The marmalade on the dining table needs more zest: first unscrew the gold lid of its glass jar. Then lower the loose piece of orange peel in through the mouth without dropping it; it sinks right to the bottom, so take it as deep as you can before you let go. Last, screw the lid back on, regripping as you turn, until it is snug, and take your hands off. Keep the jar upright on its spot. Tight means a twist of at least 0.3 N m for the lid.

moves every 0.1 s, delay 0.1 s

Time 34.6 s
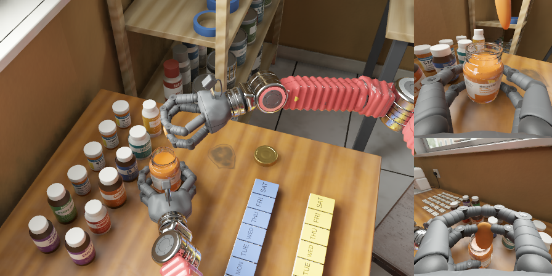C548 R475672409404516475475500597000t519492630i518503630m482521629r482482630e613676427 L476707405485522596599500516062t518539646i518461647m482462646r482538646e513672273

R498500497499499504500
hold
hold
hold
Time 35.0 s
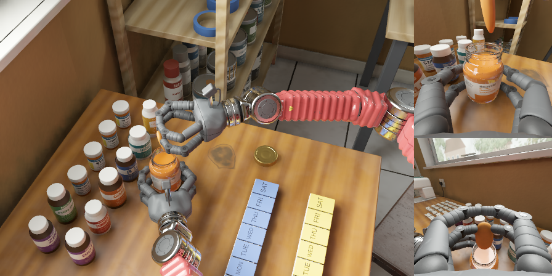C548 R473672407404505473473499596000t519492630i518503630m482521629r482482630e611681427 L476707405484522596599500516062t518539646i518461647m482462646r482538646e513672273

hold
hold
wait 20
Li500550478m500548482
R501502500
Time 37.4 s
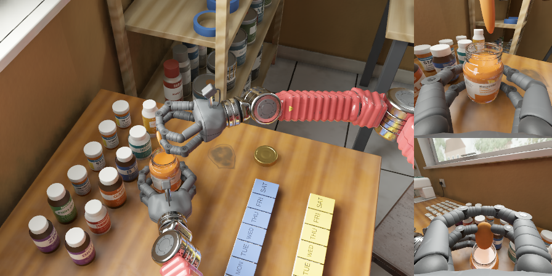C548 R473672407404505473473500596000t519492630i518503630m482521629r482482630e611681427 L476707405485522596599500516062t518539646i518461647m482462646r482538646e513672273

R501511500
R501518499e501509500
R501520499e500512499
R501519500499500500500e501514498
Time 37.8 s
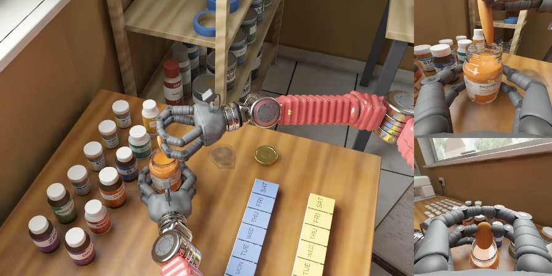C548 R473677407404505473473500596000t519492630i518503630m482521629r482482630e612683426 L476707405484522596599500516062t518539646i518461647m482462646r482538646e513672273

R501518500e501514498
R501517500e501513498
R501514500e500511498
R501507500500500501500e500508498
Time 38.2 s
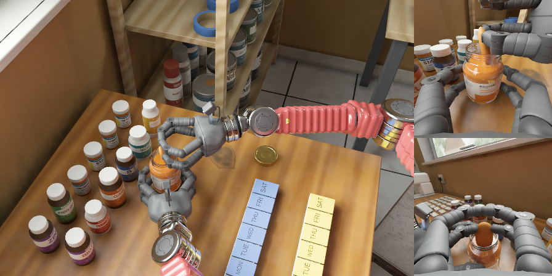C548 R473685407404505473472500596000t519492630i518503630m482521629r482482630e612689426 L476707405485522596599500516062t518539646i518461647m482462646r482538646e513672273

R501503499
hold
hold
hold
hold
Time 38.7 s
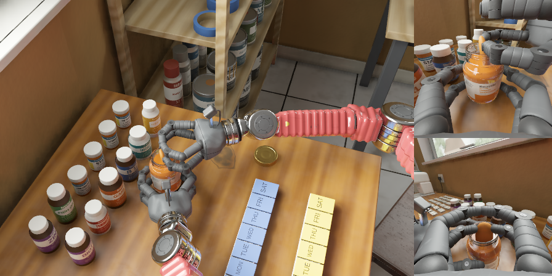C548 R474687407404504473473500596000t519492630i518503630m482521629r482482630e612691425 L476707405484522596599500516062t518539646i518461647m482462646r482538646e513672273

hold
hold
R501498500500500500500
hold
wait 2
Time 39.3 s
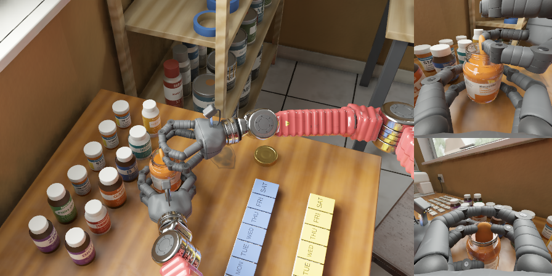C548 R474687407404504473473500596000t519492630i518503630m482521629r482482630e612691425 L476707405484522596599500516062t518539646i518461647m482462646r482538646e513672273

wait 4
R501498500
Rt500503497i500494496m500492497r500508496
Rt500494500i500506500m500498499r500501499
Rt500484502i500520501m500505501r500493500
Rt500481501i500524501m500507501r500490500
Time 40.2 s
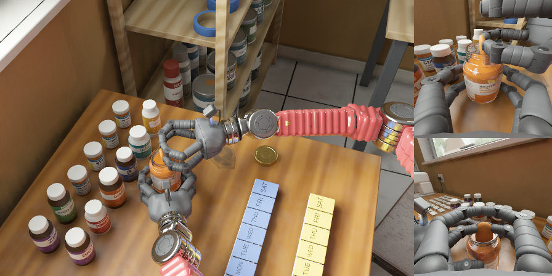C548 R474687407404504473473500596000t519491629i518504629m482521630r482482630e612691425 L476707405484522596599500516062t518539646i518461647m482462646r482538646e513672273

Rt500486501m500508501r500489501
Rm500507501r500491501
Rt500498500m500505501r500493501
hold
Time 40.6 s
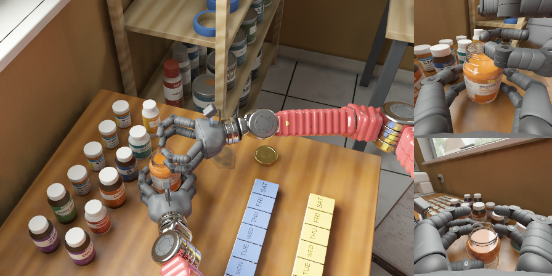C548 R474687407404504473473500596038t519473631i518526630m482528630r482472630e612691425 L476707405484522596599500516062t518539646i518461647m482462646r482538646e513672273

Rm500501500
Rm500498500r500499500
Rr500502500
Rr500503500
Rr500504500
hold
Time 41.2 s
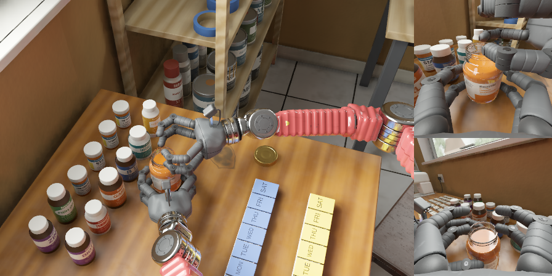C548 R474687407404504473473500596040t519472631i518528630m482529631r482470631e612691425 L476707405484522596599500516062t518539646i518461647m482462646r482538646e513672273

hold
R505489500501500496500t500496500i500505501m500503500r500497500
R511480501502500491500t500493505i500508505m500508505r500492505e508467507
R518481504504501487500t500490510i500511510m500511510r500489510e514462507
R521491506504502484500t500492509i500509509
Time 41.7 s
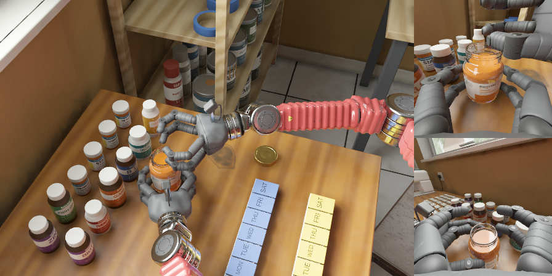C548 R476683407404510473473500596047t519468632i518531632m482531632r482469632e614683427 L476707404485522596599500516062t518539646i518461647m482462646r482538646e513672273

R523492507504502483500i500505506
R530493508505502479500t500498502r500499502
R540493512507503473500t500497502
R548493514507504470500t500499500
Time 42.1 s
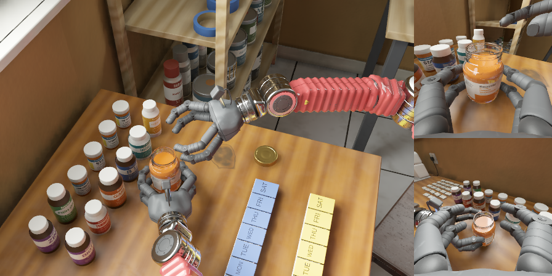C548 R486681410410536477476501597064t519461641i518540641m482540641r482460641e620672428 L476707405485522596599500516062t518539646i518461647m482462646r482538646e513672273

R548496514507504469500t500501499
R550500515507505469500t500501499
R550505515505505471500
R550509515503506472500e502489500
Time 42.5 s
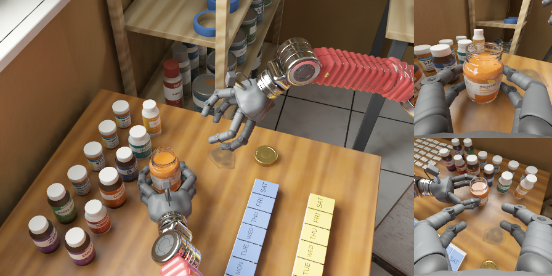C548 R507681417433574488483500599064t519460641i518540641m482540641r482460641e624666428 L476707405485522596599500516062t518539646i518461647m482462646r482538646e513672273

R550512514503506472500
R545517512503506473500
R540527511503506472500
R527533508502506476500
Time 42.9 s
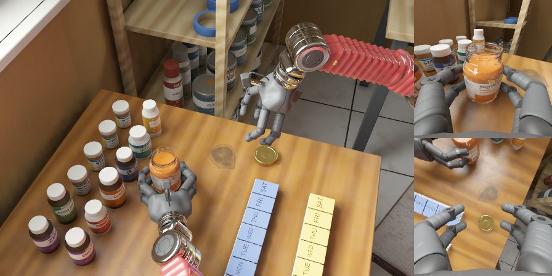C548 R527686423462592496492501600064t519460641i518540641m482540641r482460641e625663428 L476707404484522596599500516062t518539646i518461647m482462646r482538646e513672273

R514538503501505481500
R504536500500504486500
R500530499500503490500
R500518499500502495500
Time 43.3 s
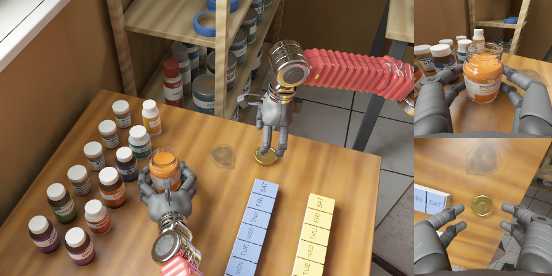C548 R537703426495600500501500600064t519460641i518540641m482540641r482460641e620664428 L476707405484522596599500516062t518539646i518461647m482462646r482538646e513672273

R501507499
hold
R501498500500500500500
hold
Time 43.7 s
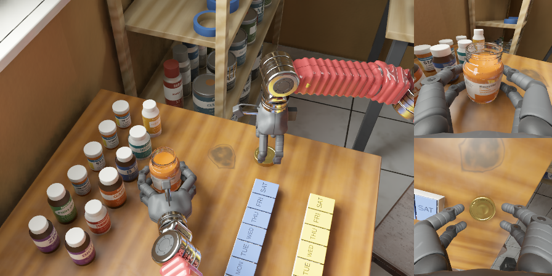C548 R537708426499600500503500600064t519460641i518540641m482540641r482460641e618666428 L476707405484522596599500516062t518539646i518461647m482462646r482538646e513672273

R500503499
R500512498
R500517499
R500515499
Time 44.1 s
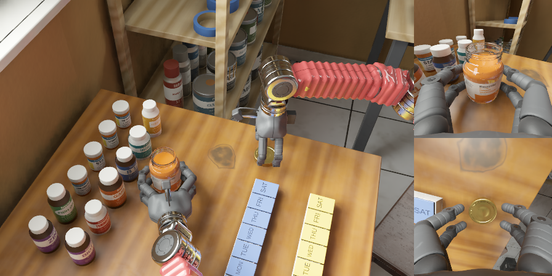C548 R537712426500600500503500600064t519460641i518540641m482540641r482460641e618666428 L476707405484522596599500516062t518539646i518461647m482462646r482538646e513672273

R500510499t500503496i500497496m500497496r500503496
R501506499500500500500t500506499i500491499m500491499r500509499
R501503500t500501499i500499499m500499499r500501499
R501500500t500502500i500497500m500497500r500503500
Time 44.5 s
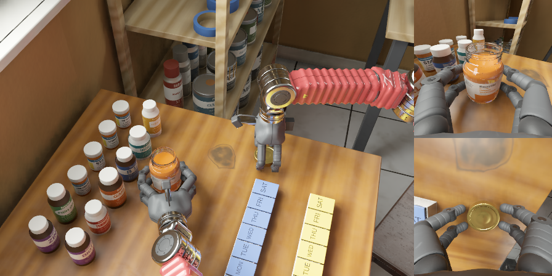C548 R537717426500600500503500600055t519464639i518535639m482535639r482465639e619668428 L476707405484522596599500516062t518539646i518461647m482462646r482538646e513672273

Rt500507499i500489497m500489497r500511497
Rt500515497i500479493m500479493r500521493
Rt500523491i500469485m500469485r500531485
Rt500525489i500466482m500467482r500535481
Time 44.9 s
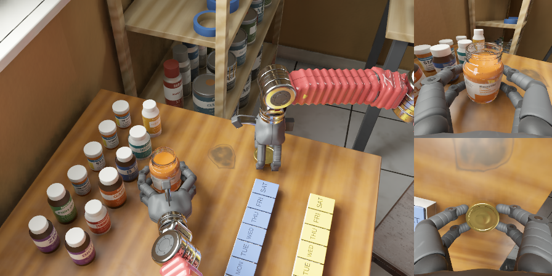C548 R537717426500600500503500600045t519469639i518529638m482529637r482469638e619668428 L476707405484522596599500516062t518539646i518461647m482462646r482538646e513672273

Ri500468483r500534482
Rt500523490i500469485m500469485r500534483
hold
Rt499522491
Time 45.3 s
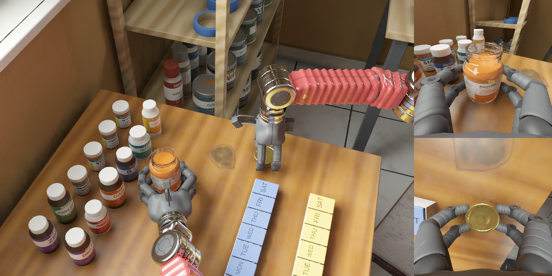C548 R537717426500600500503500600043t519470638i518528636m482528636r482470637e619668428 L476707405484522596599500516062t518539646i518461647m482462646r482538646e513672273

R500496500
R500486499500497500500e498494499
R497474498500495500500e495490499
R484467494500493501500e481488497
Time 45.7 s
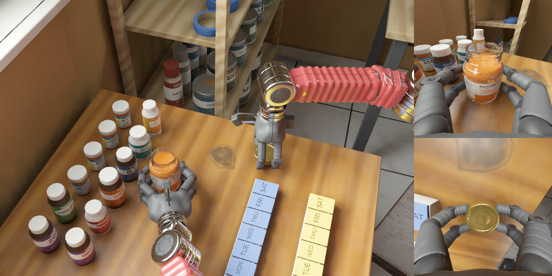C548 R537713426500600500501500600043t519469638i518528636m482528636r482470637e619667428 L476707405484523596599500516062t518539646i518461647m482462646r482538646e513672273

R470468490500491500500e466488493
R461470488501491501500e460485490
R458473486501491501500
R456475486501492501500
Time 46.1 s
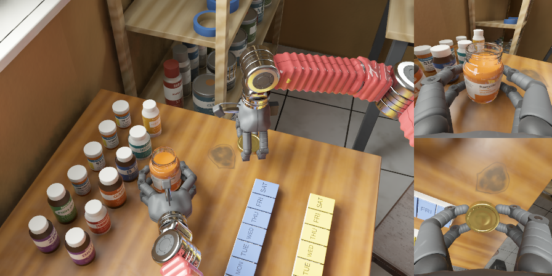C548 R524701422499600500488499599043t519469638i518528636m482528636r482470637e606661425 L476707404484522596599500516062t518539646i518461647m482462646r482538646e513672273

R457474486501492501500
R458475487501492501500
R455477486501492502500
R455483486501492502500
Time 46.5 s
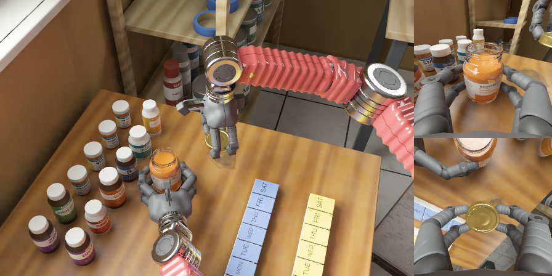C548 R504690416498600501476499597043t519469638i518528636m482528636r482470637e586655417 L476707405485522596599500516062t518539646i518461647m482462646r482538646e513672273

R455488486501492501500
R459495486501492501500
R465499488501493501500
R473502492501495501500
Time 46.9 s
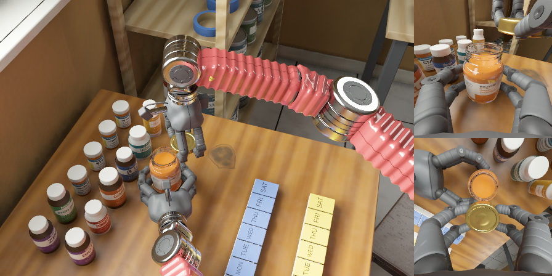C548 R488687411497600501466499594043t519469638i518528636m482528636r482470637e568651402 L476707404485522596599500516062t518539646i518461647m482462646r482538646e513672273

R478503494501497501500
R484505496501499500500t500523490i500469486m500470487
R489505497500499499500
R494503497
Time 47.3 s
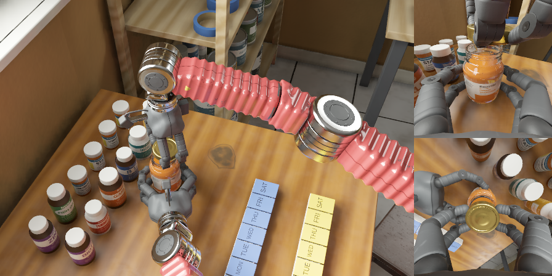C548 R477689408498600501461498592043t519470638i518529636m482528636r482470637e557651389 L476707405484523596599500516062t518539646i518461647m482462646r482538646e513672273

hold
hold
R501498500
hold
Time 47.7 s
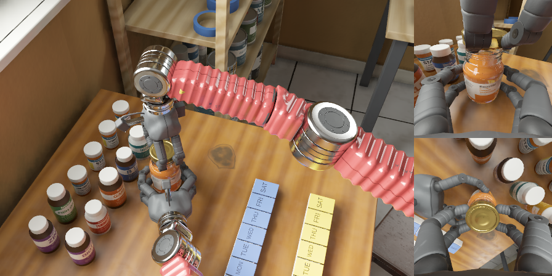C548 R476690408498600501461499592043t519470638i518529636m482528636r482470637e554651385 L476707405485522596599500516062t518539646i518461647m482462646r482538646e513672273

R501499500
R501502500
R501504500500501499500
R501505500
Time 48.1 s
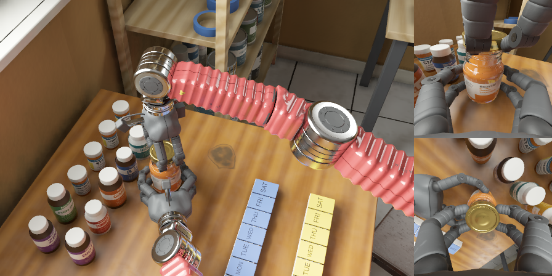C548 R476691408498600501461498592043t519470638i518529636m482528636r482470637e554651386 L476707405484522596599500516062t518539646i518461647m482462646r482538646e513672273

R501506498500500499500
R501507500
R501505499
hold
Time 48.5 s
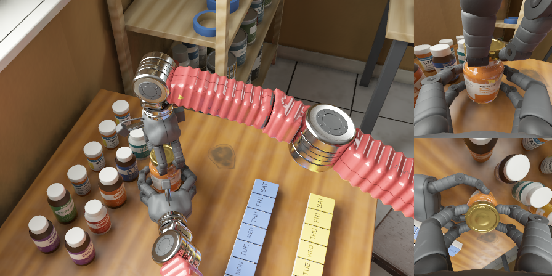C548 R476694408499600501461499592043t519470638i518529636m482529636r482470636e554653386 L476707405484522596599500516062t518539646i518461647m482462646r482538646e513672273

hold
hold
R501501500500513500500
R501501500500528500500
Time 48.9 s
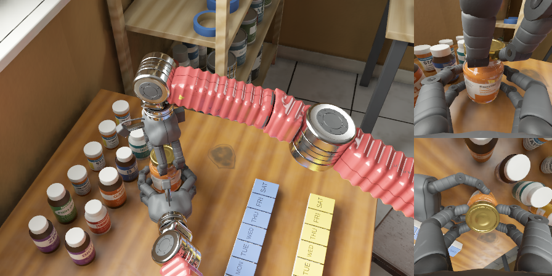C548 R476694407499600500463499593043t519470638i518529636m482529636r482471636e554653386 L476707404485522596599500516062t518539646i518461647m482462646r482538646e513672273

R501501500500541500500
R500501500500548500500
R500501500500551500500
R501501500500552499500
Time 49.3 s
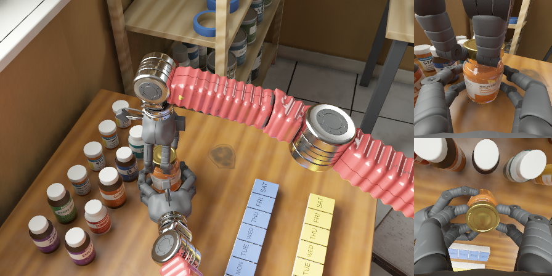C548 R476694408499600500524500597043t519470638i518529636m482529636r482471636e554653386 L476707405485522596599500516062t518539646i518461647m482462646r482538646e513672273

R501501500500552499500
R501501500500552500500
R501501500501552500500t499523490i501469486m501469486r501533485
R501501500500553500500
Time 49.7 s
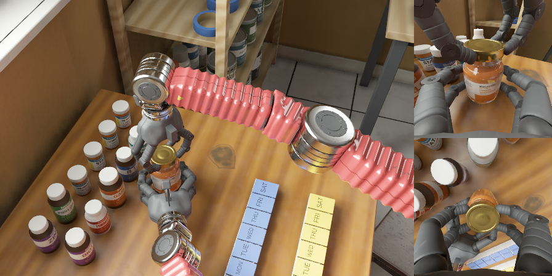C548 R476694407500600500585500553043t519470638i518529636m482529636r482471636e553653385 L476707405485522596599500516062t518539646i518461647m482462646r482538646e513672273

R500501500500552500500
R501501500500554499500
R501501500500552499500
R501501500500552500500
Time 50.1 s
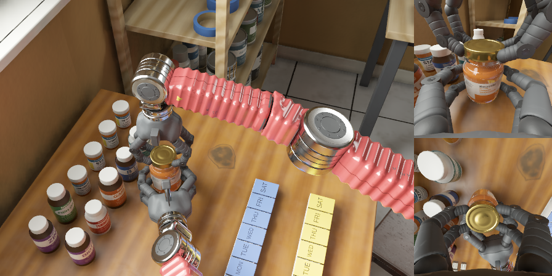C548 R476694407500600500599500488043t518470637i518529636m482529636r482471636e552653384 L476707405485523596599500516062t518539646i518461647m482462646r482538646e513672273

R501501500500552500500
R501501500500553499500
R501499500500552499500
R501497500500548500500t500518494i501475491m501475491r501526490
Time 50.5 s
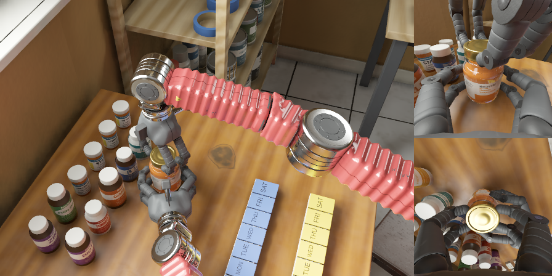C548 R476694407501600500556500417043t518470637i518529636m482529636r482471636e552653383 L476707405485523596599500516062t518539646i518461647m482462646r482538646e513672273

R501496500500531500500t500506499i500491498m500491498r500510498
R501496500500512500500t500500501i500499501m500500501r500500501
Rt500499501i500500501m500500501r500500501
Rt500499501i500499502m500499502r500500502
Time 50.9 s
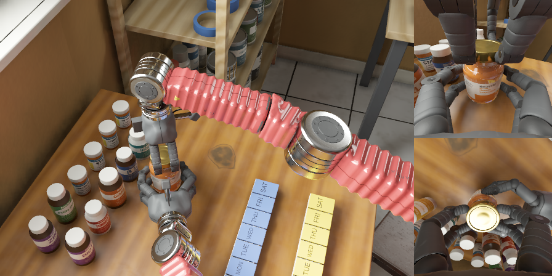C548 R476694407501600500522500402046t519469639i518531638m482531638r482469637e551653381 L476707405485523596599500516062t518539646i518461647m482462646r482538646e513672273

Rt500499501i500499502m500499502r500500502
Rt500496504i500500505m500500505r500498505
Rt500491507i500506509m500507509r500492509
Rt500492505i500511508m500511509r500488509
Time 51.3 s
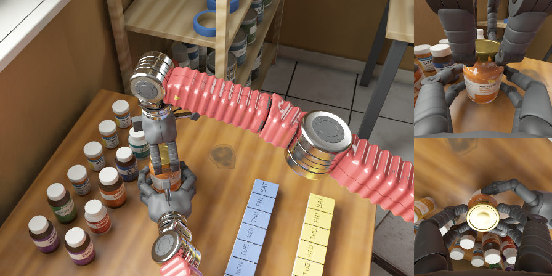C548 R476694407501600500522500402051t519465642i518533642m482533642r482467642e551652381 L476707405485522596599500516062t518539646i518461647m482462646r482538646e513672273

Ri500510504m500509504r500492504
Rt500499499i500504499m500504498r500497498
Rt500499499i500501496m500500496
Ri500500497m500500497
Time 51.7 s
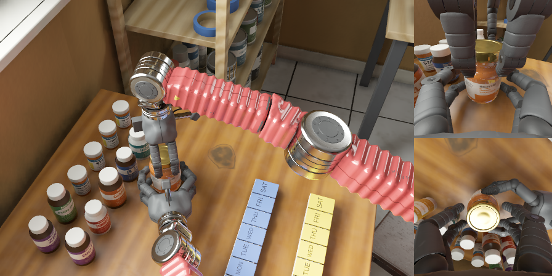C548 R476694407501600500522500402067t519459645i518542647m482542647r482458647e551653381 L476707405485522596599500516062t518539646i518461647m482462646r482538646e513672273

Rt500499500
R502499499500496500500
R502499499500477500500
R501498500500456500500
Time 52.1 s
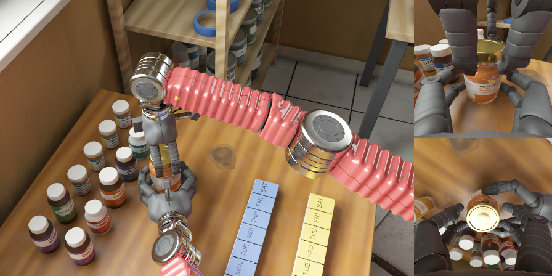C548 R476694407501600500524500403068t519458645i518542645m482542645r482458645e551653382 L476707404485522596599500516062t518539646i518461647m482462646r482538646e513672273

R501498500500447500500
R501498499500446500500t500500499i500499499m500499499r500501499
R501498500500463500500t500504494i500496494m500496494r500504494
R501498500500485500500t500507489i500492489m500493489r500507489
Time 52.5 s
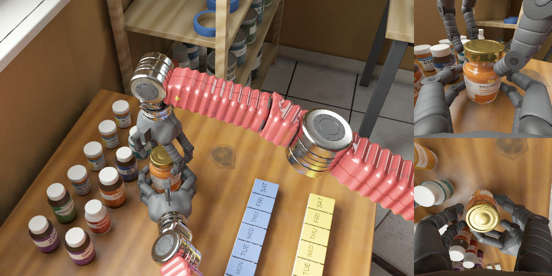C548 R476694407501600500586499449067t519458644i518542644m482541644r482458645e552653382 L476707405484522596599500516062t518539646i518461647m482462646r482538646e513672273

Rt500509487i500491487m500491487r500509487
Rt500509491i500490491m500490491r500510491
Rt500507496i500490496m500490496r500510496
Rt500504500i500501500m500501500r500499500
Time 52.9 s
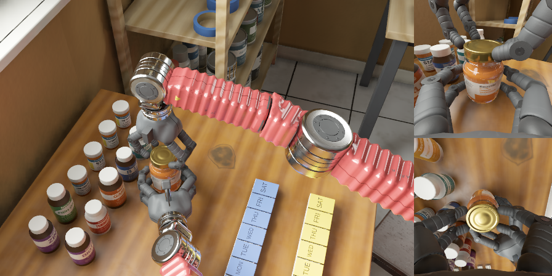C548 R476694407501600501589499454047t519469631i518531632m482532632r482468632e552653382 L476707405485522596599500516062t518539646i518461647m482462646r482538646e513672273

R501498499t500506504i500491497m500490497r500510497
Rt500511504i500478490m500477490r500523490
Rt500521499i500467482m500467482r500533482
Rt499522495i500469483
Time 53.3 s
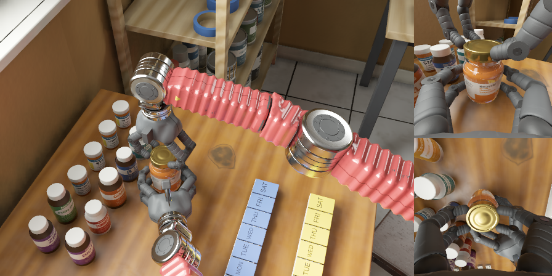C548 R476694407501600501589499454044t519470637i518530631m482530631r482469632e552653382 L476707405485522596599500516062t518539646i518461647m482462646r482538646e513672273

Rm500469483
R501499499499500500500t499522493r500532483
hold
hold
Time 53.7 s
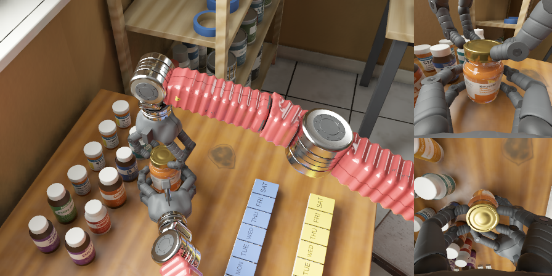C548 R476694408501600501589500454044t519470638i518530631m482530631r482470632e552653382 L476707405485523596599500516062t518539646i518461647m482462646r482538646e513672273

R501499499499515500500
R501499499499531500500
R502499499499537500500t499523492i500469484
R502499499499538500500
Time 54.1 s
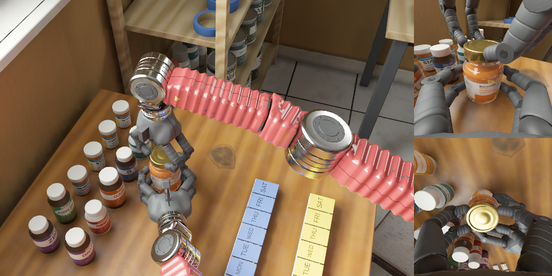C548 R476694408501600501572500431044t519470638i518530631m482530632r482470632e551653382 L476707405485523596599500516062t518539646i518461647m482462646r482538646e513672273

R501499499499534500500
R501499499499529500500
R501499499499524501500t500523491m500468484r500531484
R501498500499521501500
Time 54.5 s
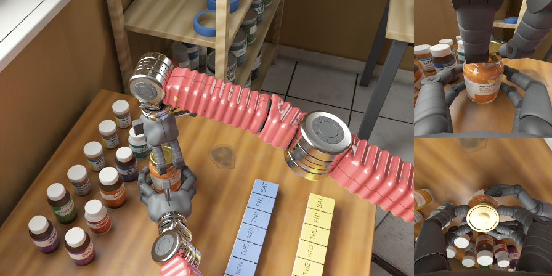C548 R476694407501600500533500405044t519470638i518530632m482531632r482470632e551653381 L476707405485523596599500516062t518539646i518461647m482462646r482538646e513672273

R501498500499518500500
R501499499499517500500
R501499499500516501500t499523490
R501499500500514501500
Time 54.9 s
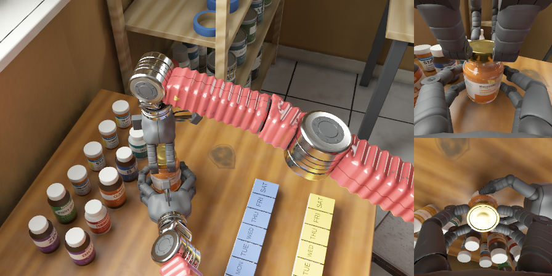C548 R476694407501600500506500400044t519471638i518530632m482530632r482470632e551653381 L476707404485523596599500516062t518539646i518461647m482462646r482538646e513672273

R501499500499514500500
R501499500499514500500
R501498500500514501500
R501498500500514501500t499524489i500469484
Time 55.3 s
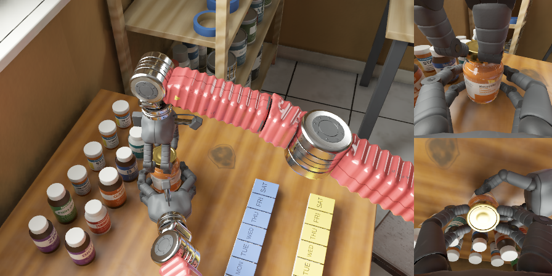C548 R476694407501600500486500401044t519471637i518530632m482531632r482470632e551653381 L476707404485522596599500515062t518539646i518461647m482462646r482538646e513672273

R501498500499512500500
R500499499499508500500 Lt500465490i500550477r500451479
R500498499500506501500
R501498500500499500500 L501498500500500500500
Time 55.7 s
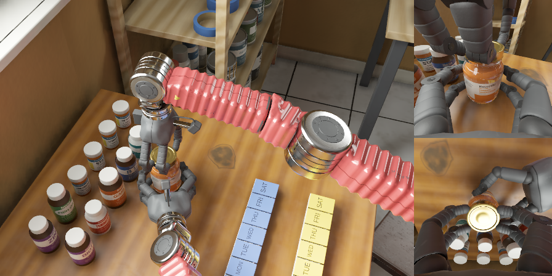C548 R476694407501600499473500404044t519471637i518530632m482531632r482470632e551653381 L476707404486522596599500515063t518539646i518461647m482462646r482538646e513672273

hold
hold
hold
hold
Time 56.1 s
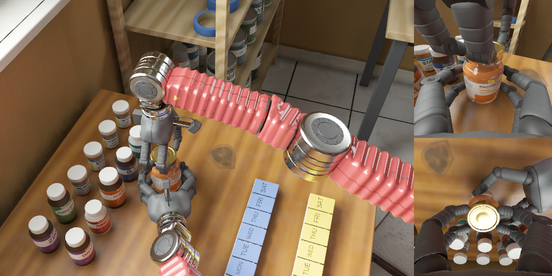C548 R476694407502600499475500403044t519471637i518531632m482531632r482470632e550653380 L476707404486523596599500515063t518539646i518461646m482462646r482538646e513671274

Rt499519493i500475490m500475490r500524490 Lt500473494i500540486m500538489r500461487
Rt500507499i500491498m500491498r500509498 Lt500491499i500515498m500514499r500486498
Rt500500501i500500501m500500501r500500501 Lt500501500i500500501m500500501r500500501
Rt500499501m500500501r500499501 Li500499500r500501500
Rt500498502i500501502m500501502r500499502 Lt500501500m500500499
Rt500498502i500501502m500500502r500500502 Lm500500499r500500499
Rt500496504i500503505m500502505r500498505 Lt500502500i500498500m500498500r500502500
Rt500491506i500508510m500507510r500493510 Lt500506500i500494500m500493500r500507500
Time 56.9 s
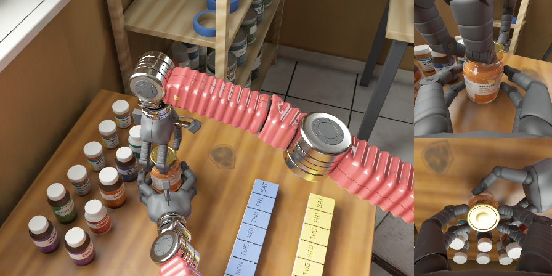C548 R476694407501600499475500403049t519468640i518533634m482533635r482468635e551652380 L476707404486523596599500515068t518542646i518458647m482459646r482541646e513671274

Rt500489507i500510512m500511513r500487513 Lt500509500i500491500m500490500r500509500
Ri500507508m500508508r500491508 Lt500506500i500494500m500493500r500507500
Rt499496501i500503503r500496502 Lt500502500i500498500m500497500r500503500
Rm500500499
